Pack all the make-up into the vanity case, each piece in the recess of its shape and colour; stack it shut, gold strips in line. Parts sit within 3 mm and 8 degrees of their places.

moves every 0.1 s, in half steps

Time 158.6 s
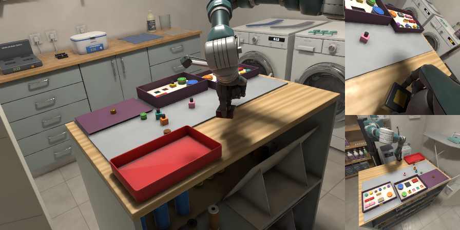C527 R532594433500600499539501592030t514515624i515577625m506544565r491541558l479540553e542516481

R455464596502520499500i501488498m500501498r499501499l500501499e568482561
R454468599503520501500e564490551
R452472600503520501500e556498542
R454476601503520501500t501513498m500501500r500501499l500501499e548500533
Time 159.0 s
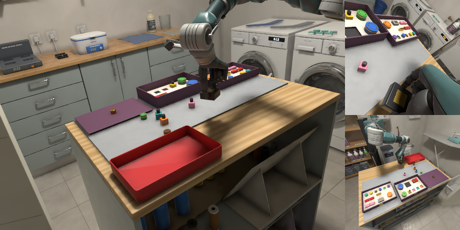C527 R522587454500600499552501586031t514515624i515576625m506544563r490541557l478541552e556513492

R451482601501518502500e537500524
R451488601501518502500
R452492602503520501500
R452498602503520501500
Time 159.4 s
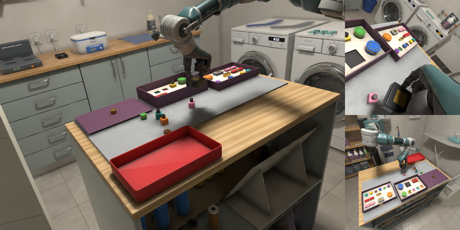C527 R511584475500600499563501578031t515515624i515577625m506545563r490542556l478542551e562514496

R452502602503520501500
R451510601501520502500
R450520599503518501500
R454534591503518501500
